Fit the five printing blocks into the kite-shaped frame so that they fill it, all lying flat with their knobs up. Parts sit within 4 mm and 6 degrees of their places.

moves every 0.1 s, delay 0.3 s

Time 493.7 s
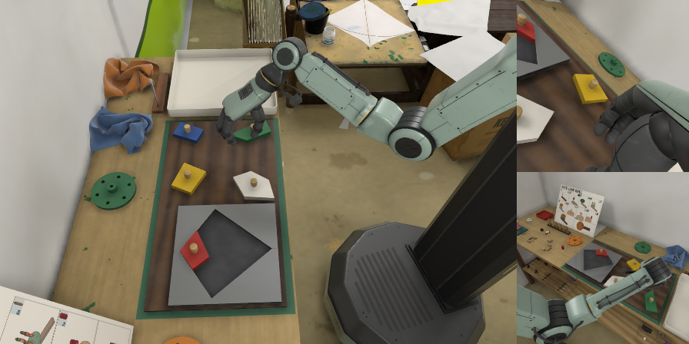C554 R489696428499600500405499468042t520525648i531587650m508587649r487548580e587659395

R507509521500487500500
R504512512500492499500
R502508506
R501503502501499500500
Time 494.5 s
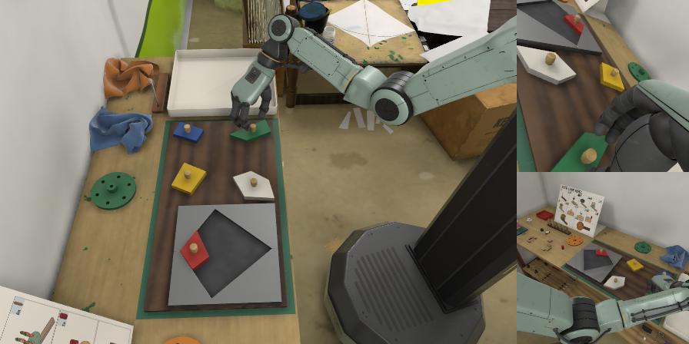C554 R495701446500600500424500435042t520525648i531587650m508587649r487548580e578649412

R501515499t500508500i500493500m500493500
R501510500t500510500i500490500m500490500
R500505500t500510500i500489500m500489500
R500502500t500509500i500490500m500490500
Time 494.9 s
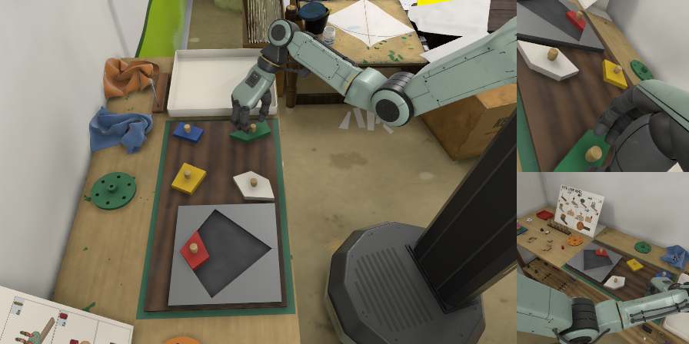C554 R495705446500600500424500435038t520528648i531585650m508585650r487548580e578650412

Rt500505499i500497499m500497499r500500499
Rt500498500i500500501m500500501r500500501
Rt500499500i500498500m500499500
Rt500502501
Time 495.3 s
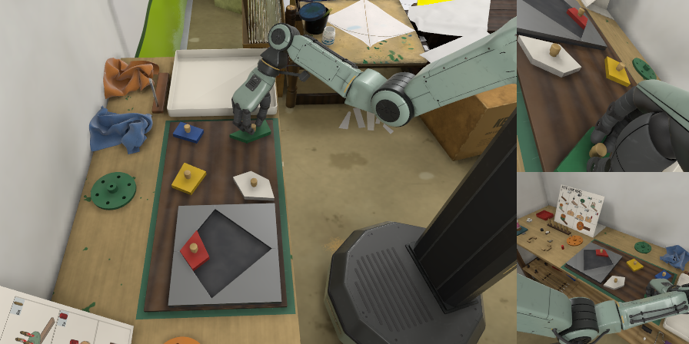C554 R495707446500600500424500435014t520539648i531572650m508572650r487548580e578650412

Rr500500499
R500499499t500505499i499496499m500497499
R500491499t501516494i498491497m499491496r500500497
R500482499t502523491i498488496m499488495r500500496
R500476495500502500500t502518494i499490497m499492497
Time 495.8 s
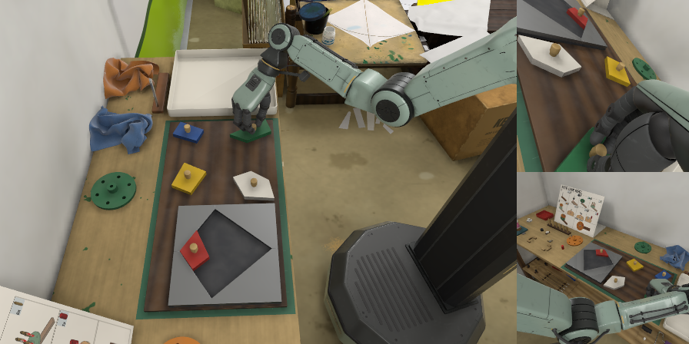C554 R495707446500600500424500435012t520540649i531571650m508571650r487548580e578650412

R500474489500504500500t502516495r500500496
R499477479500508500500t501514496m500494498r500500497
R498483470500511499500t501511496i498493497m500495498r500500497
R498490461499514499500t501508498i498495498m500497499r500501497
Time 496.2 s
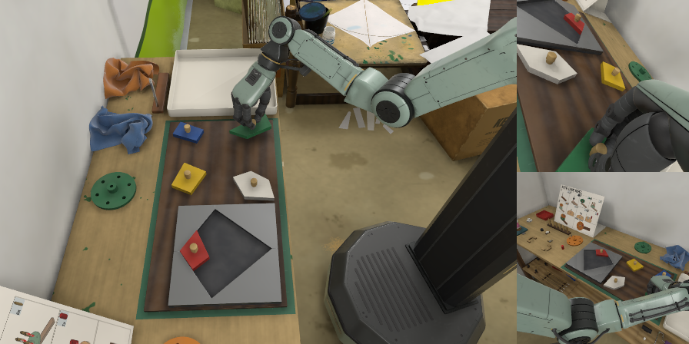C554 R495700445500600500423500436007t520543648i531569650m508568649r487548576e579650411

R498495455499516500500t500505498i498496498m500498499r500501497
R499498452500517500500t500503499i499497499m500499500r500501497
R498499451500518500500t500503499r500501497
R498500450500518500500t500505499i499496499r500501498
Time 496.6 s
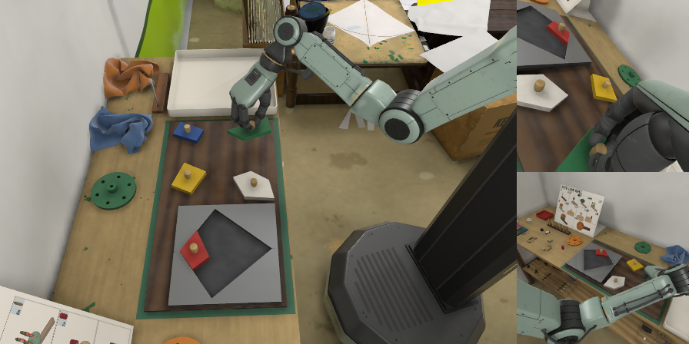C554 R494692433500600500414500450007t520543648i531569650m508568649r487549572e584656402

R498501450500517501500t500506498i499495499m500498499r500502499
R498500451500517501500r500502499
R498500451499518500500
R498500450499518500500t501505499i499496499
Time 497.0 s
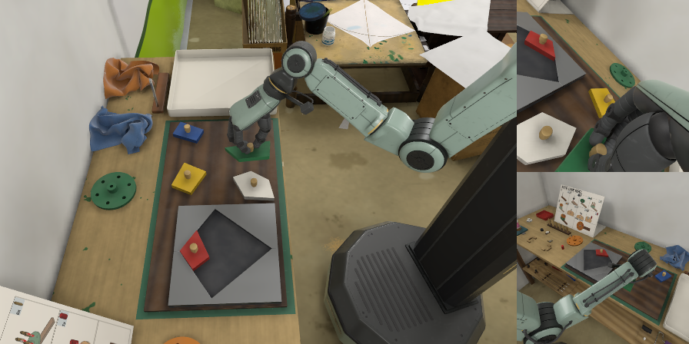C554 R493692411501600500403501475009t520541648i531569650m508569649r487550569e593663387

R498500450499518501500
R498500451500517501500
R498500451500517500500t500504499m501499500
R498500452499517500500t500503499i499497499r500499501
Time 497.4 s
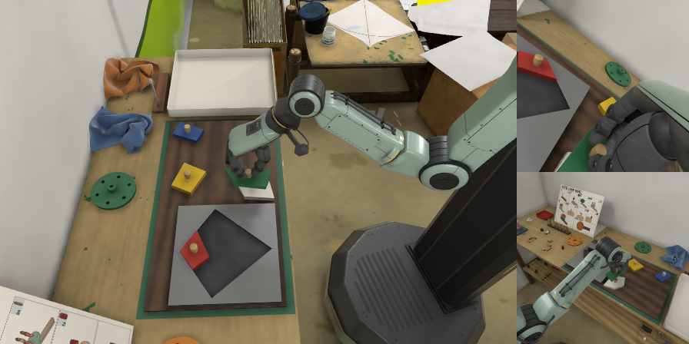C554 R492692389500600500400500502008t519541648i531569650m508569649r487552568e601666377

R497500455499516500500t500502500m501500500r500499502
R498504461499514500500t500501500i499498499r500498503
R499508469499511500500t500501500i500499499m500501500r500499504
R499516479500508499500t501501500r500499504
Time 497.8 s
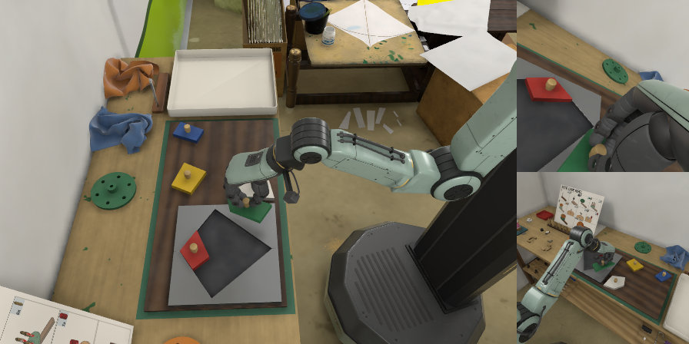C554 R492692368500600500404499528009t519541648i531569650m508569650r487552568e602666371

R499521487500505499500r500499504
R500515494t501502499m500499499
Rt501504499
Rr500500499
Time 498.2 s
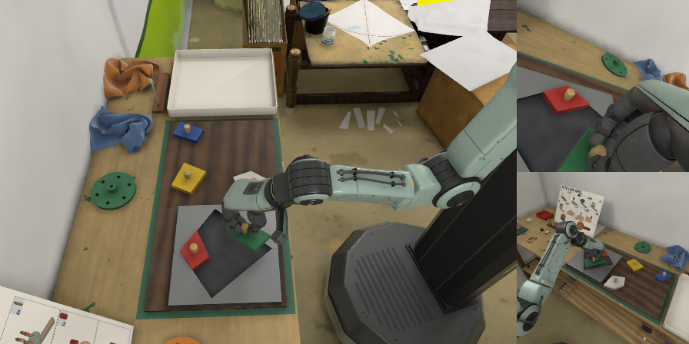C554 R491696354500600500411500545011t519540649i531569650m509570650r487550572e599665367

R500499500t501507498i499497499m499497499r500501498
R500500500t501511497i499495499m499495499r500500497
R500504500501500502500t501510497r500501497
R501508501502501504500i499493498r500501497
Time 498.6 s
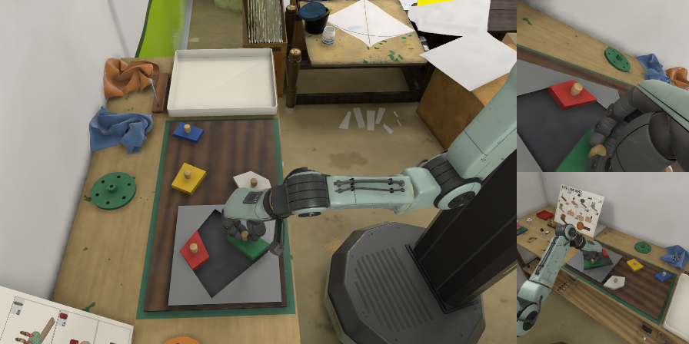C554 R491700353500600500411500547011t520540649i531569650m509570649r487549575e599665366

R501510501t500507498i499494498r500501497
R501509501t500505499i499495499m500498499r500501497
R502506500t500503499i499497499m500499499
R504503500t500502499r500500501
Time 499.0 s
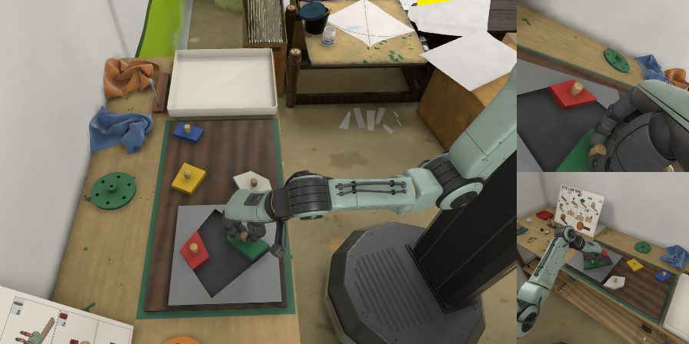C554 R491701353497600501412497547008t520542648i531569650m508568650r487550571e601666367

R504502500t500502500i499498499m501500500r500499503
R503502500t500501500r500499504
R502501500t500505499r500499503
Rt500503499
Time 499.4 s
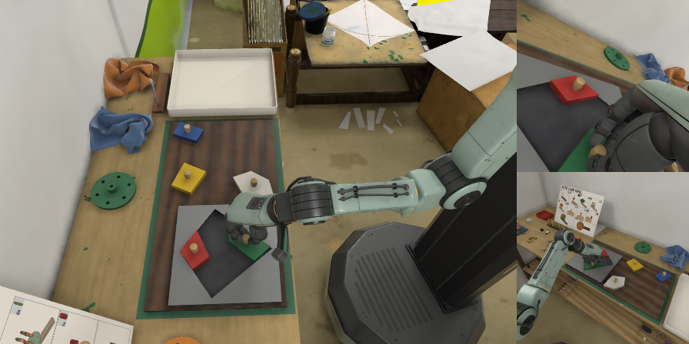C554 R492704353497600502412496547009t520540648i531569650m508568649r487551568e603666367

Rt500502499
Rt500501500r500500502
Rt500501500i500498500
Rt500501500i500499500r500499500
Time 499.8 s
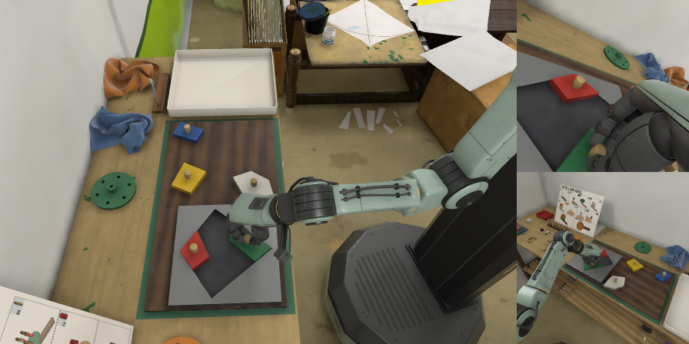C554 R492705353496600502412496547010t520540648i531569650m509569650r487550573e604666367

R500500500t500500499i500501500m500501500r500500499
Rt500499500
R500499500m500501500
R500495500t500499500i500501500m500502500
R500490501t500497500i500503500m500504500
R501485506500496500500t500494500i500508500m500508500r500500502
R501482513500492500500t500491500i500510500m500510500r500499504
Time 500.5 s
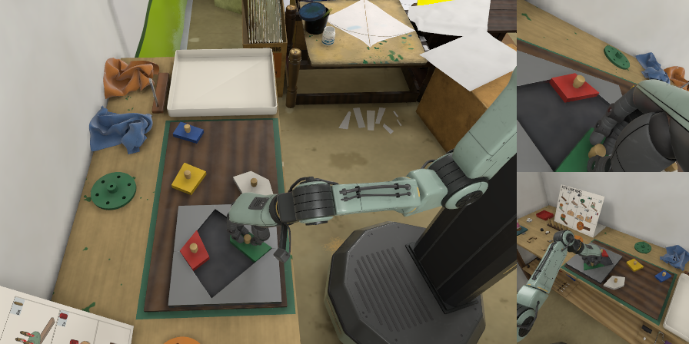C554 R493704353497600502412496547013t519539649i531571650m509570650r487550573e604666367

R502485523500486500500t500489500i500511500m500511500r500499505
R502490532500481499500t500490500i500509500m500510500r500499504
R503495537500478499500t500495500r500500503
R503499539500477499500
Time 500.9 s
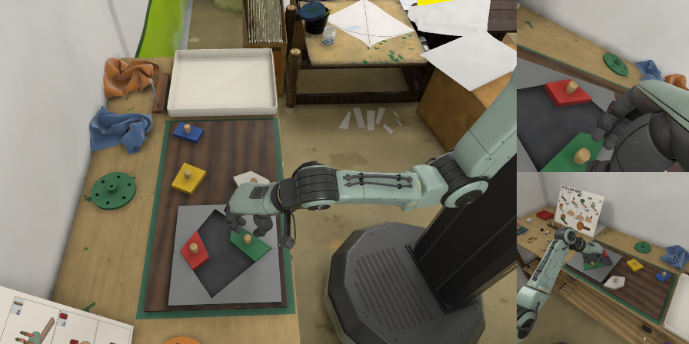C554 R493698357497600501408496539029t519532649i531580650m509579650r487549576e604666368

R503500539500477499500r500500501
R502500539500477499500
R502500539500477499500
R503501537500478499500
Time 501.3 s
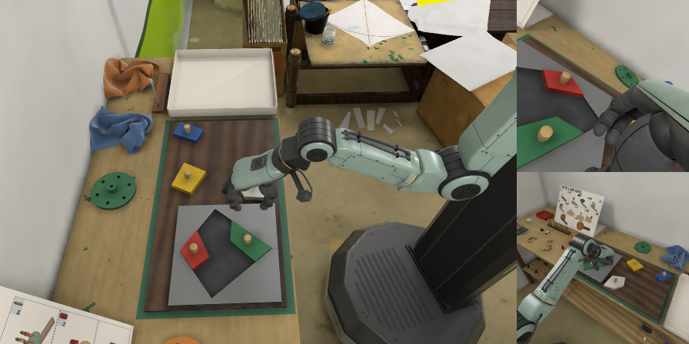C554 R494696373498600500400498507043t519525649i531587650m509588650r487549579e607667373

R503504534500480499500
R502508526501484499500
R501512517501490499500
R501510508500495500500
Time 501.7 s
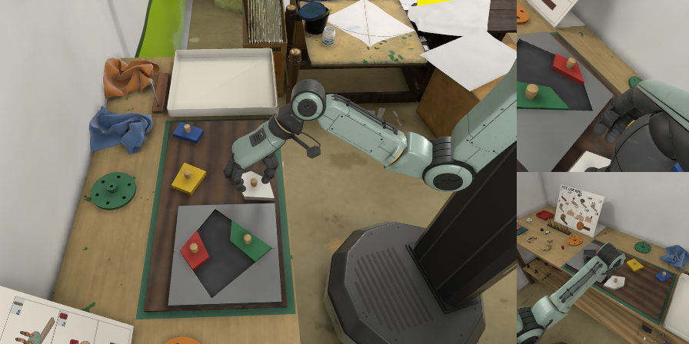C554 R495697390499600499404499473043t519525649i531587650m509588650r487548580e603666378

R500504502500498500500
hold
hold
R500508500t500502500i500496500m499498500
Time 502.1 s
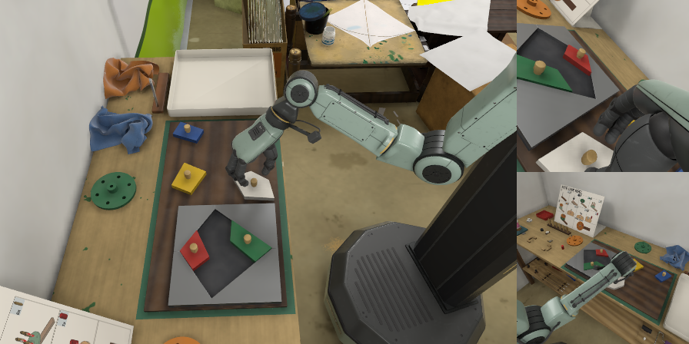C554 R496701396500600499409499459043t519525649i531587650m509588650r487548580e599665382

R500515500t500506500i500493500m499494500
R501515500t500509500i500490500m500491500
R501510500t500511500i500489499m500489500
R500505500t500510500i500493499m500489500
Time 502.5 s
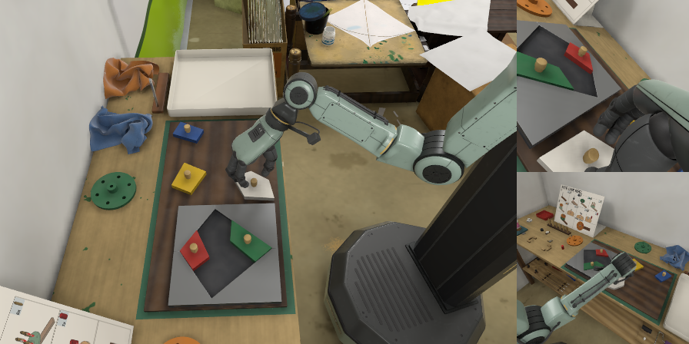C554 R496703396500600500409500459041t519526649i531585650m508587650r487548580e599665382

R500502500t500508500i500494500m500495500
R500501500t500503500i500496500m500495500
Rt500499500i500501500m500499500
Rt501508498i499497499m500494499r500500499
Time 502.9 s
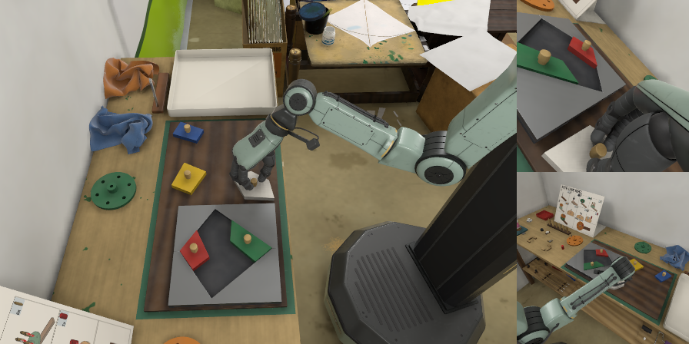C554 R496707396500600500409500459016t519538649i531574650m508574650r487548580e600665382

Rt502516495i498493498m500492497r500500496
Rt501511497i499494499m500494498
R500498500t501511496i499494498m499495497r500500496
R500491500r500500497
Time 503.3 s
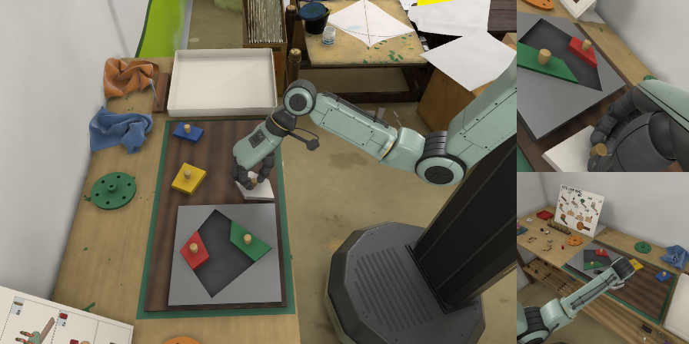C554 R496707396500600500409500459010t520542648i531572650m508570650r487548579e600665381

R499482500500501500500t500511497i499494498m500494498r500500497
R497476497500503500500t500510497r500500497
R495474492500507500500i499493498r500501497
R490477485500512500500
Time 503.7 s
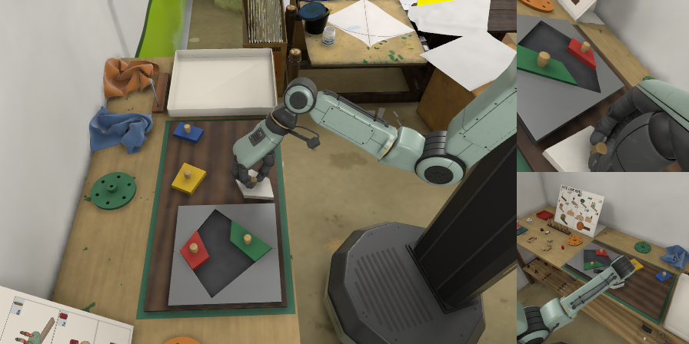C554 R496704396500600500408500460008t520543648i531571650m507569649r487549574e600665382

R485482479500517500500i499494498r500501497
R481489474500522500500t500509497i499495498r500501497
R479494471500526500500t500508498i499496499m499496498
R479497470500527500500t500507498r500502498
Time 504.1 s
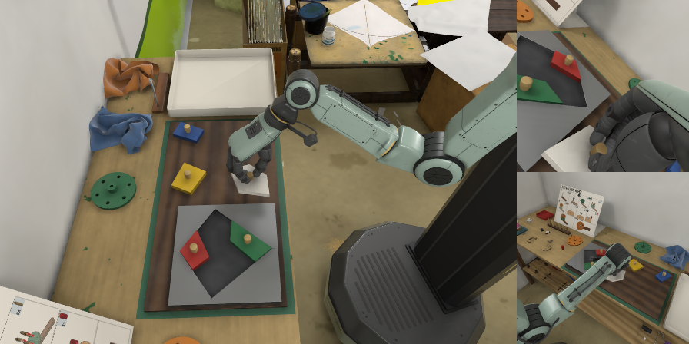C554 R493694391500600500404500473008t520543648i531570650m508569650r487549571e598665381

R478499469501527501500t500506498m500497498
R478500469501527501500t500506499i499496499m500497499
R478500469500527500500t500505499i499497499m500498499
R480503472500524500500
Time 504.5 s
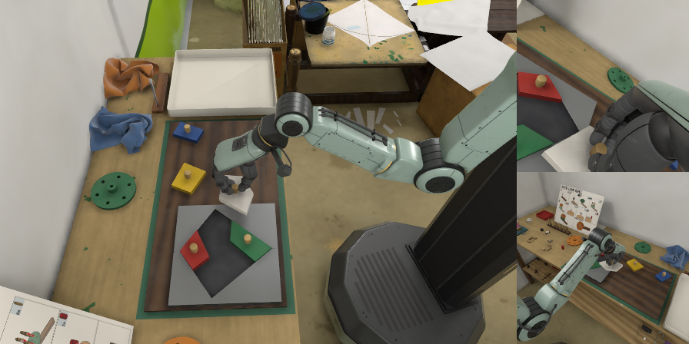C554 R484692379501600500401501512008t520543648i531570650m507569649r487551567e595664376

R483506477500520500500t500504499r500500501
R489513483500515501500t500503499i500498499m500499499r500499502
R494520490500509501500t500502499r500499503
R497517495500504500500m500499500r500498503
